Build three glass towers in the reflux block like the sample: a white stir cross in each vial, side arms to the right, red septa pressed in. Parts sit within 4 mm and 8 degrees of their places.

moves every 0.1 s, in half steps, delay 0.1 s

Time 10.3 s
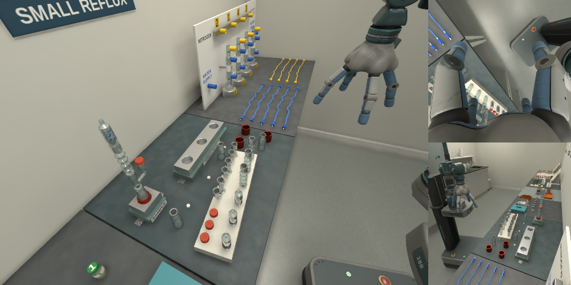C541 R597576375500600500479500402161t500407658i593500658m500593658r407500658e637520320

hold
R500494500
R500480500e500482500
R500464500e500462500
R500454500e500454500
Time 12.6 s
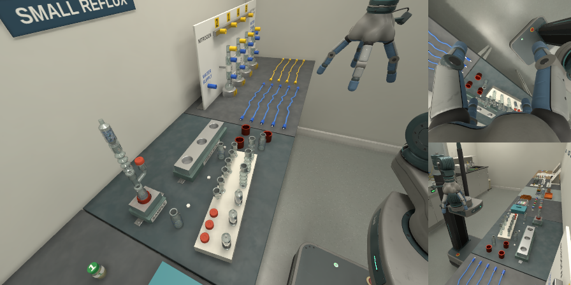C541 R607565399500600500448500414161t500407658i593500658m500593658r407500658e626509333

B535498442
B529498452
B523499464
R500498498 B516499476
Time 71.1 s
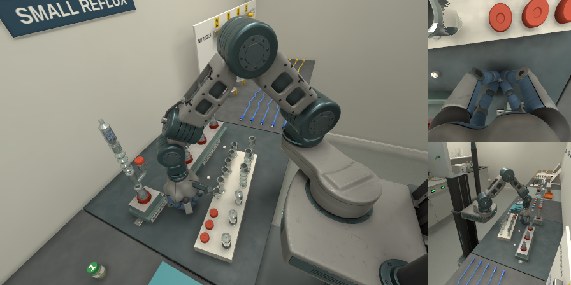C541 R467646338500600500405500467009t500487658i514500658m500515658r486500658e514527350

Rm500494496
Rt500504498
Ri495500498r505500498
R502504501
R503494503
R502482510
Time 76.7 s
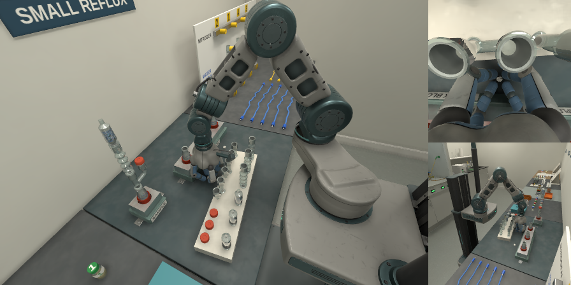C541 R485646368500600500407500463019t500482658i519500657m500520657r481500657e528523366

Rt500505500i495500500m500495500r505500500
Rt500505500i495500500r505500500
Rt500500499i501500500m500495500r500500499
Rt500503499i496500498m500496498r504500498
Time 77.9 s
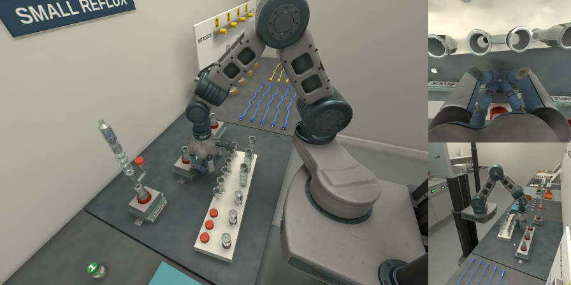C541 R485635373500600500407500463009t500487657i514500657m500515657r486500657e534519367

R506412586500504500500
R502420593498504499500
R488434595
R474450593501504498500
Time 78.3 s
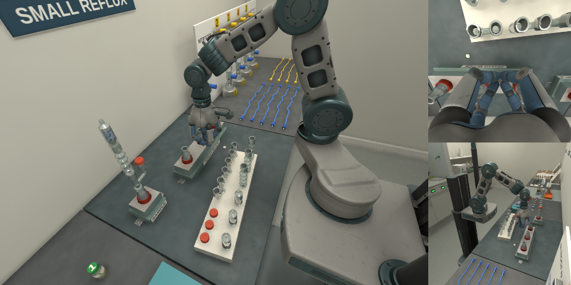C541 R486616391499600499406499466009t500487657i514500657m500515657r486500657e545515372

R465472579
R465492559
R476510535
R488520517
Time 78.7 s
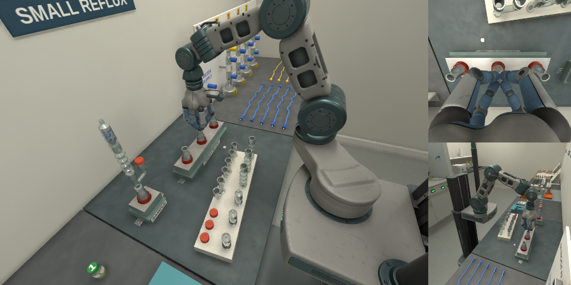C541 R479611406501600499405500467009t500487657i514500657m500515657r486500657e540518378

R496518505
R499510502
hold
hold
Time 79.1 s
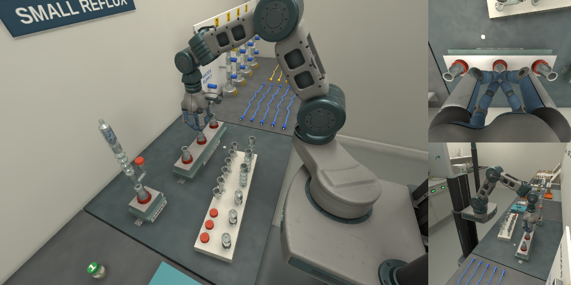C541 R478615408500600500405500467009t500487657i514500657m500515657r486500657e537520379

hold
Rt500502499i497500499m500497499r503500499
R500502500t500499500i499500500m500501500r499500500
Rt500498500i502500500m500502500r498500500
R500498500t500496500i504500500m500504500r496500500
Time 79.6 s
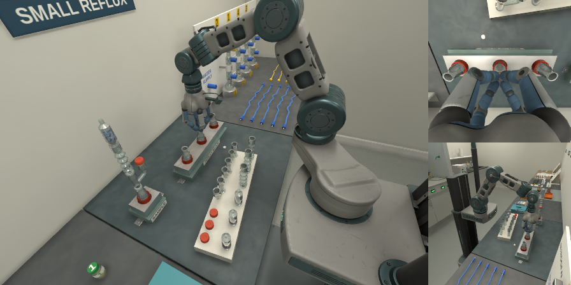C541 R478615408500600500405500467011t500486657i514500657m500516657r485500658e537520379

R500488500t500492500i508500500m500507500r493500500
R503478497m500505500
R527478492501500503500
R554488491
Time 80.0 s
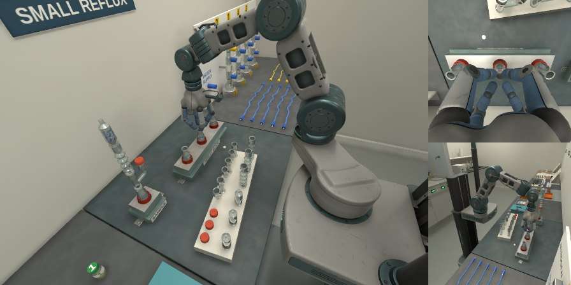C541 R479612407500600500406500467024t500479657i521500657m500522657r479500658e538519379

R580516496502500505500t500499500
R592546504505500509500
R583568515504500511500e558500506
R563580521502500510500
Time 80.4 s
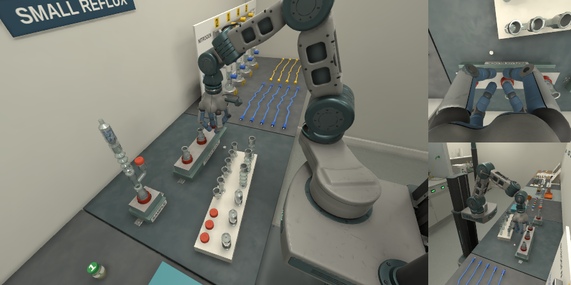C541 R496618407495600503406496467026t500478657i522500657m500522657r478500658e551514376

R538582517503500508500
R521572507
R511556500503500503500
R504540500
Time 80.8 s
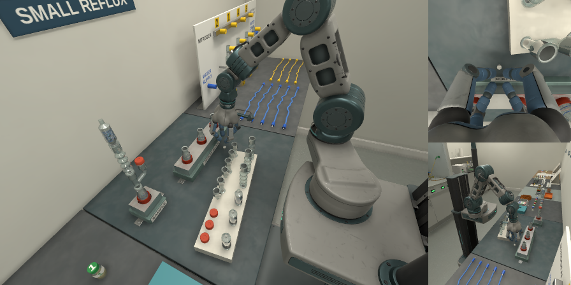C541 R503634410490599505406492467026t500477657i522500657m500522657r478500658e554517380

R500524500
R500514500
R500506500
hold
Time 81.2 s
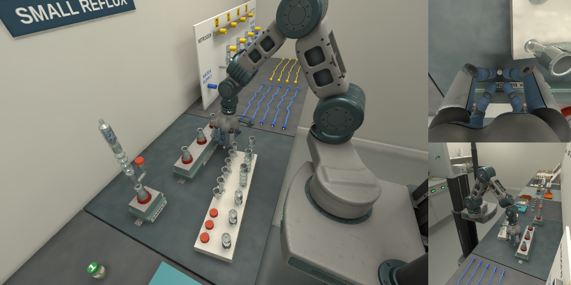C541 R503639410489599505406491467026t500477657i522500657m500522657r478500658e551520382

R500502500
R500502500
R500502500
hold
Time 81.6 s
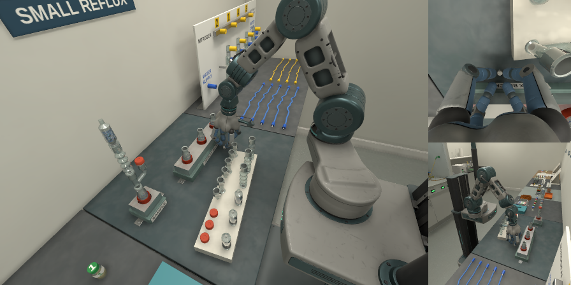C541 R503640410489599505406491467026t500477657i522500657m500522657r478500658e550520382

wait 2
R498508499t500501500i497500499m500498500r503500499
R496518500t500504498i494500497m500494497r507500497
R495522502t500501499i498500499m500498499r503500499
R497522501t500503499i495500498m500496498r505500498
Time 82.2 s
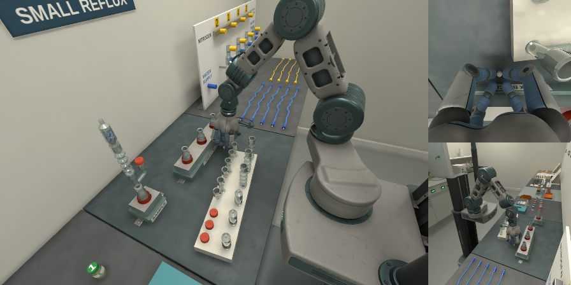C541 R503642410489599505406492467023t500479657i520500657m500520657r480500657e549521383

R497520501i497500499
R497516501
R500510500498500495500t500499501i503500502m500502502r497500502
R503504497494500489500t500499501i501500501m500501501r500500501
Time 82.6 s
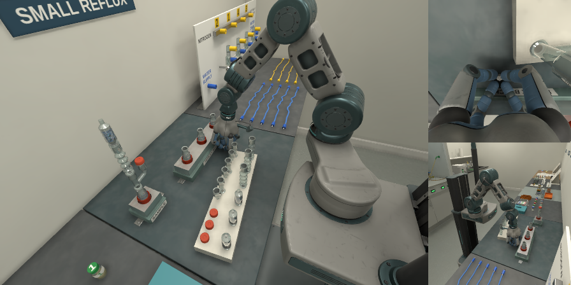C541 R502646411489599505406492467017t500482656i516500655m500517655r484500655e546523385

R503502497493500486500t500497501i504500502m500504502r496500502
R505502498493502486500t500501500i498500499m500498499r502500499
R503502499495500491500t500502499i496500498m500496498r504500498
hold
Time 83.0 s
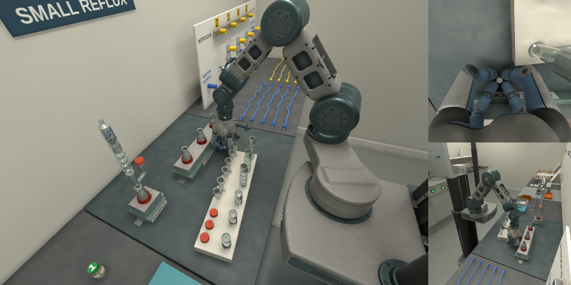C541 R503646410498600501405499468020t500480657i519500656m500519656r482500657e542524386

R500500500500500500500i497500499m500497499
Ri499500500m500499500
Rm500500501r500500501
R500502500m500500501r501500500
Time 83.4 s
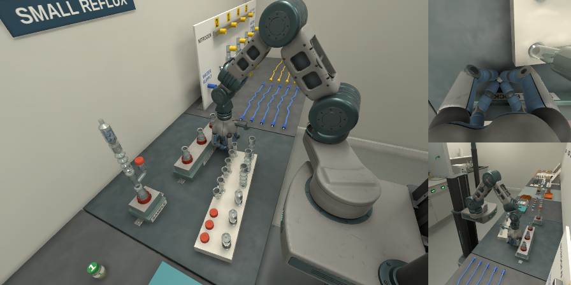C541 R504647410500600500405500468014t500483656i515500655m500515655r486500655e542525386

R500504500m500499500
Rt500501500i499500500
hold
hold
hold
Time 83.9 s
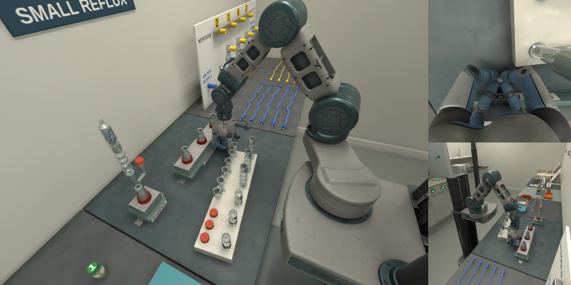C541 R504647410500600500405500468013t500483655i515500655m500515655r486500655e542525387

hold
hold
R500496500r502500499
R500488500
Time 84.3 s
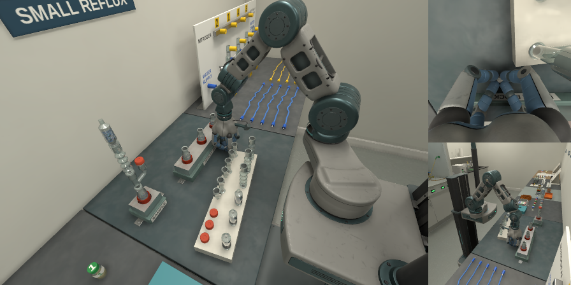C541 R504647410500600500405500468013t500484655i515500655m500515655r486500655e542525387

R501474498i498500499
R501462498
R500468500
hold
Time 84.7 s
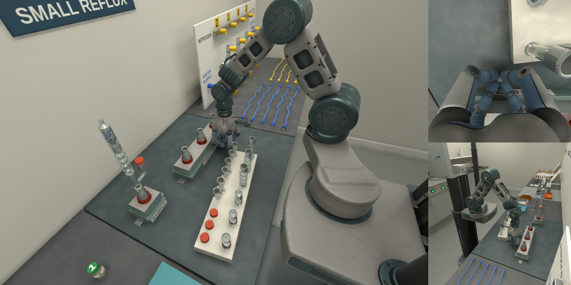C541 R504642410499600500405500468013t500484656i515500655m500515655r486500655e545522385

hold
R500500500
hold
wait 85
R500488500
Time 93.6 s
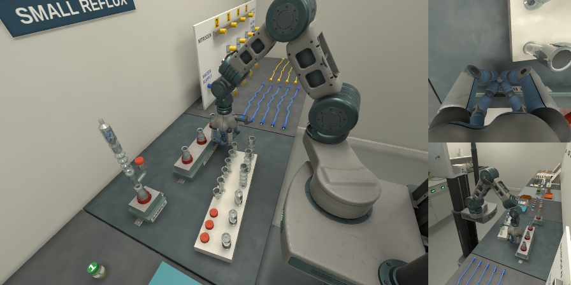C541 R504640410500600500405500468013t500484656i515500655m500515655r486500655e545522384

R498472504
R495450515
R491432529
R490416546
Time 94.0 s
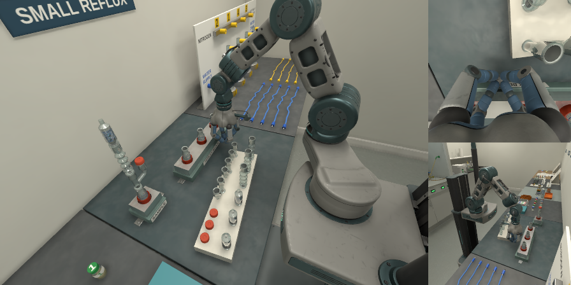C541 R503634411499600500405499468013t500484656i515500655m500515655r486500655e548519383

R488408561
R477418571
R462438571
R453466562
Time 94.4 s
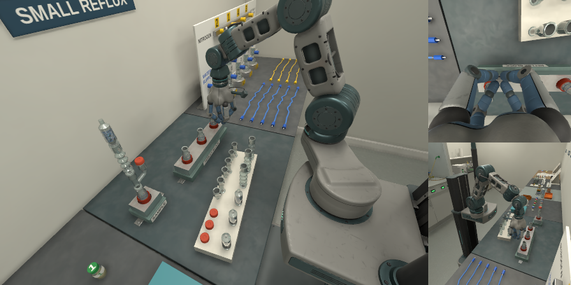C541 R500616423499600500405499468013t500484656i515500655m500515655r486500655e551517384

R454490550
R469512530501500498500
R485522513
R497518503
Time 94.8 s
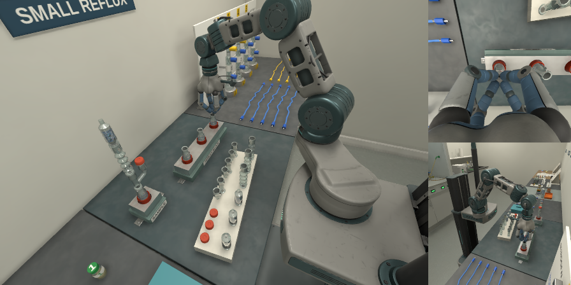C541 R491613434501600499405500468013t500484656i515500655m500515655r486500655e542523390

R500510500
hold
hold
hold
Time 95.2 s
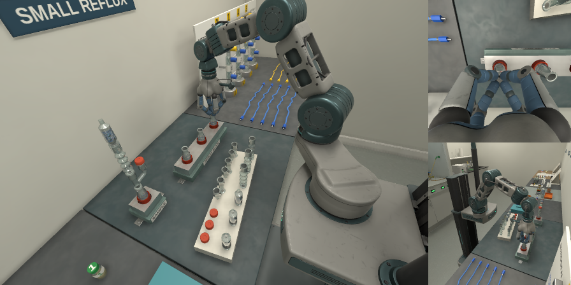C541 R491615434500600500405500468013t500484656i515500655m500515655r486500655e541523390

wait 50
R500502500t500497500i503500500m500503500r497500500
Rt500489502i511500502m500511502r488500502
R500498500t500484502i517500502m500517502r482500502
R500488500i516500502m500515502r484500502
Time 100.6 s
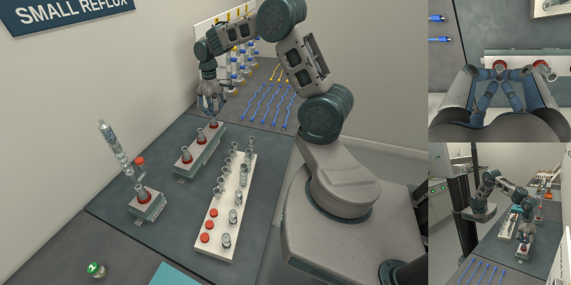C541 R491615434500600500405500468025t500477657i521500656m500521656r480500656e541523391

R501480494500498500500i510500501r490500501
R505484465500492500500
R511492431500484500500t500499500
R515496402500474500500
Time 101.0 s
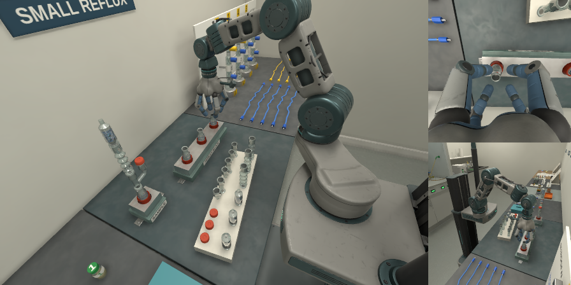C541 R492612429500600500407500464047t500467658i533500658m500533658r467500658e543521388

R515500382500466500500
R510504373500460500500
R505506371498456499500e532484453
R500506371498450499500
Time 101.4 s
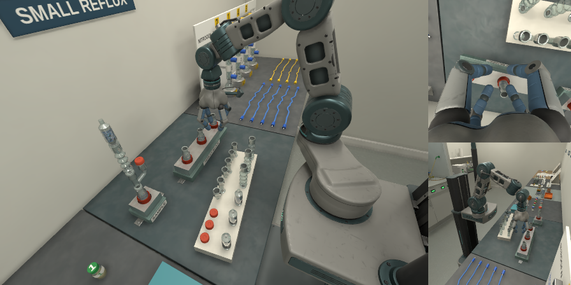C541 R494612404500600501419500441048t500467658i533500658m500533658r467500658e551514376

R495506373498446499500
R490506371498444499500
R485506371498444499500
R484506373498444499500
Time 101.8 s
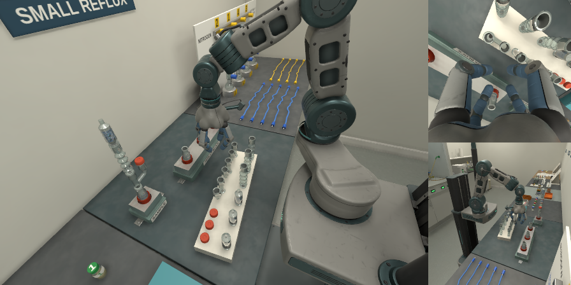C541 R493614376500600501449501414048t500467658i533500658m500533658r467500658e555512367

R482506374498444499500
R480506373498444499500
R480508373498444499500
R480510373498446499500
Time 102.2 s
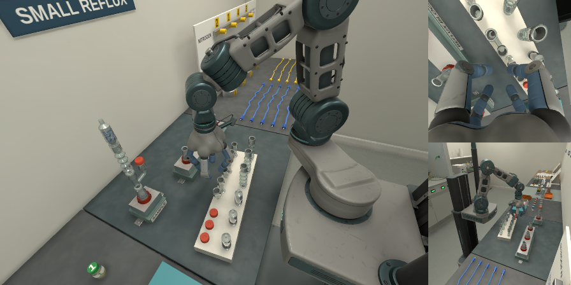C541 R489615349500600501489501401048t500467658i533500658m500533658r467500658e550511360

R481514376500450500500
R484524379500456500500
R487532387497462501500
R490542408497470501500
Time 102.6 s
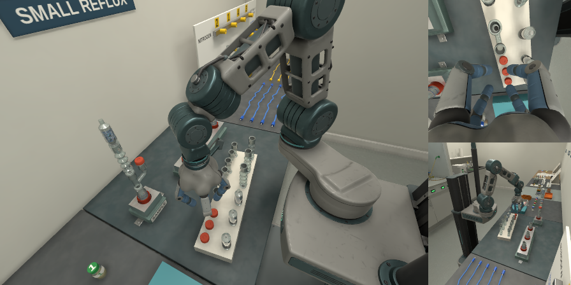C541 R485620319500600501528500404048t500467658i533500658m500533658r467500658e536513348

R492546433499476502500e462522457
R496544459500484500500
R500540480498490499500
R500528491497494501500
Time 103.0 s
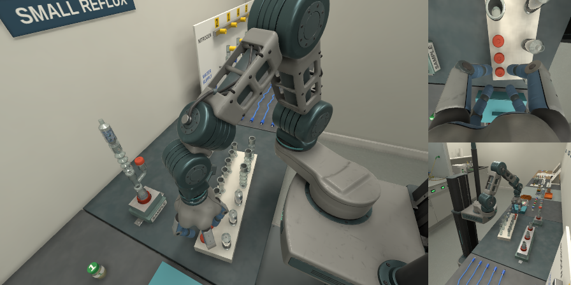C541 R484629309500600501540501409048t500467658i533500658m500533658r467500658e530517341

R501516498
R500506500
R499504502
hold
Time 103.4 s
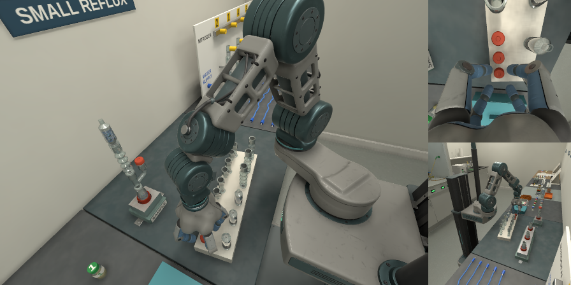C541 R484632308500600500542500409048t500467658i533500658m500533658r467500658e527518339

R499502502
R500502500
R500504500
hold
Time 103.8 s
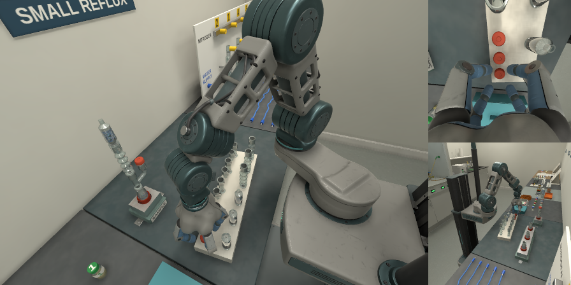C541 R484633308500600500542500409048t500467658i533500658m500533658r467500658e527518339

hold
hold
R500512500t500505500i494500500m500494500r506500500
R500524500
R500528500t500505500i494500500m500494500
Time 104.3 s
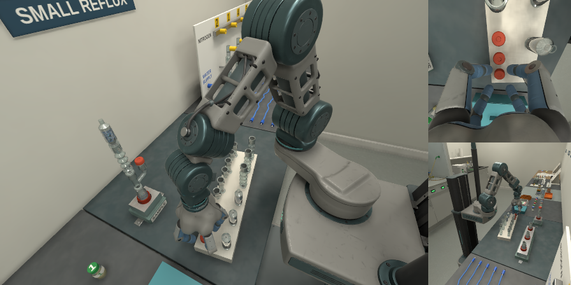C541 R484634308500600500542500409046t500468658i533500658m500532658r468500658e526519339

R500522500t500505500i494500500m500494500r506500500
R500512500t500505500i494500500m500494500r506500500
Rt500505500i494500500m500494500r506500500
Rt500505500i494500500m500494500r506500500
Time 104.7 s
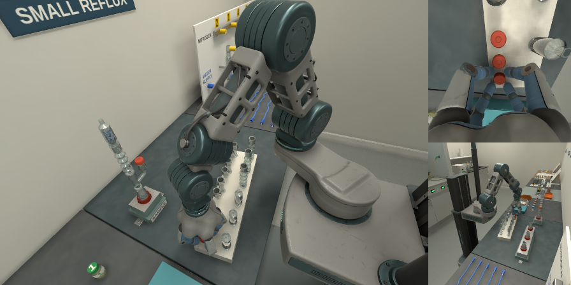C541 R484639308500600500542500409031t500475658i525500658m500524658r475500658e524520337

Rt500505500i494500500m500494500r506500500
Rt500501499i498500499m500498499r502500499
Rt500505497i491500495m500491495r509500495
Rt500510495i484500491m500483491r516500491
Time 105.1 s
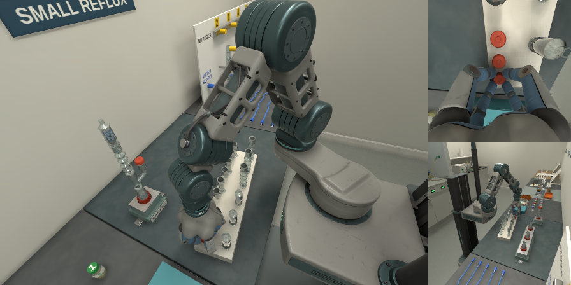C541 R484639308500600500542500409024t500478658i521500659m500521659r478500659e524520337

Rt500513494i479500489m500479489r521500489
Ri480500490
R500498500i481500490r519500490
R500486500
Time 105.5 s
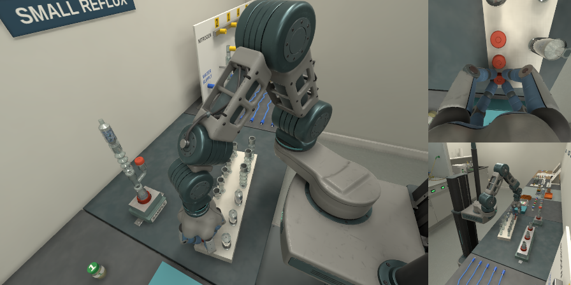C541 R484639308500600500542500409021t500480657i519500657m500519657r480500657e524520337

R501470503
R505448513503500499500
R509428528
R519422556505498498500
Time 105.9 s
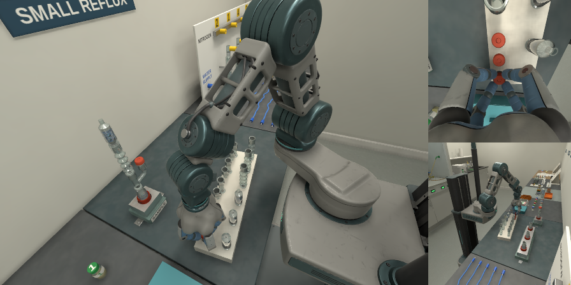C541 R485632309500600501542501409021t500480657i519500657m500519657r480500657e528518339

R528428580506496496500
R529440583506498496500
R526456575506500496500
R522472560505500498500
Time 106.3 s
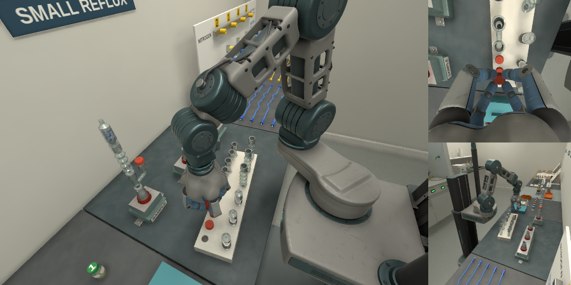C541 R490617324501600504543503410021t500480657i519500657m500519657r480500657e541512351

R515484546
R509496528503498499500
R504504515
hold
